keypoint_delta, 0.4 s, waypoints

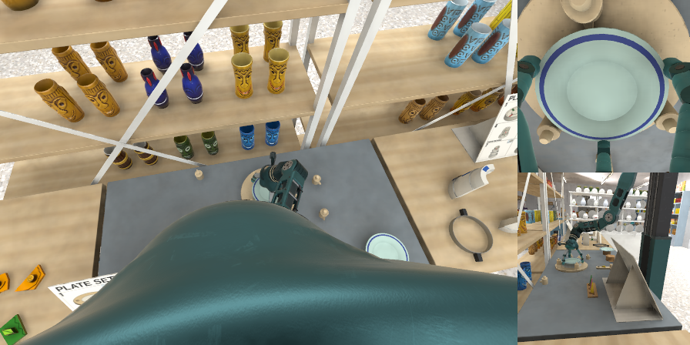R 49 886 365, -1 100 0, 85 0 -53, 142, tips 0 -83 152, 67 39 153, -67 39 153. Base. Camera 934, 0 89 45, 100 0 0

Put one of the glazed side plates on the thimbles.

R499509499514500492488500508t501515504i482479504m515486504
